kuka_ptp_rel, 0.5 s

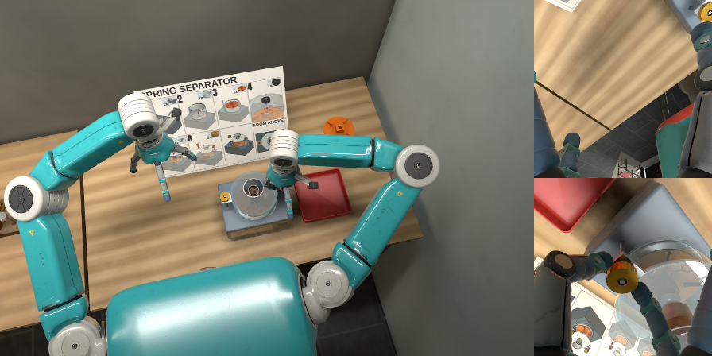R joints 99 76 -76 127 -71 86 162, 360 -239 163, 0 0 -100, 0 100 0, 27, tips 0 -21 123, 96 0 109, 0 19 122, -92 0 112. L joints 110 33 -55 83 -72 113 -9, 417 46 313, 0 0 -100, 0 -100 0, 126, tips 0 73 123, 96 0 109, 0 -73 123, -96 0 109. Torso joints 353. Base. Camera -77 -110 1246, 39 -8 -92, -21 -98 -1

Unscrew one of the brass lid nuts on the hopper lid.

R: GRIP(7.0)
R: SET_thumb({thumb_x 0.0, thumb_y 6.2, thumb_z -1.7})
R: SET_index({index_x -5.2, index_y 0.0, index_z 4.4})
R: SET_middle({middle_x 0.0, middle_y -9.0, middle_z -3.2})
R: SET_ring({ring_x 5.3, ring_y 0.0, ring_z 4.8})
